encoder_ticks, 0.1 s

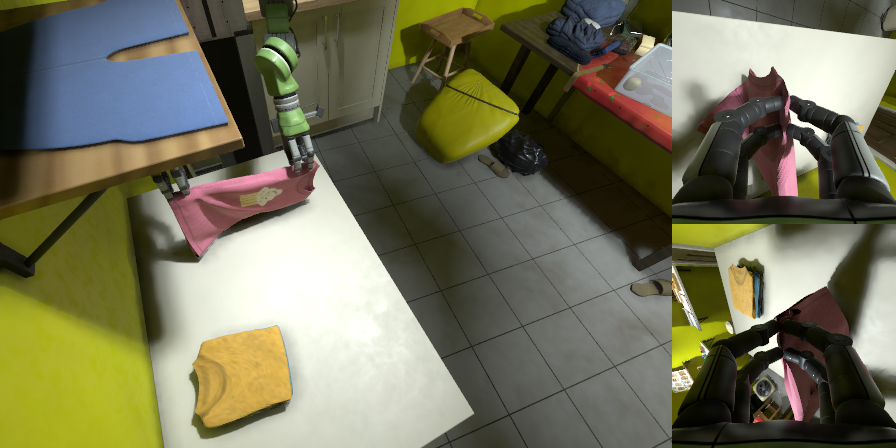R joints 6 -15 54 88 152 104 -38, 602 -232 226, 66 1 -75, -75 -2 -66, 1, tips 18 -11 145, 18 6 142, -18 7 143, -18 -9 144. L joints -18 -2 50 73 131 119 -24, 593 72 178, 43 1 -90, 90 2 43, 0, tips 18 9 144, 18 -8 143, -18 -8 143, -18 8 143. Torso joints 726. Base. Camera 1157 -101 792, -49 24 -84, 41 91 2
2115,1878,2662,3048,3778,3230,1612,1,18,-11,145,18,6,142,-18,7,143,-18,-9,144,1848,2020,2622,2880,3544,3401,1772,0,18,9,144,18,-8,143,-18,-8,143,-18,8,143,726,0,0,2048

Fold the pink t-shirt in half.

2108,1954,2638,2975,3782,3213,1625,0,18,16,129,18,-26,121,-18,-25,122,-18,27,120,1864,2091,2576,2823,3578,3358,1787,0,18,-16,130,18,26,121,-18,25,122,-18,-26,121,726,0,0,2048
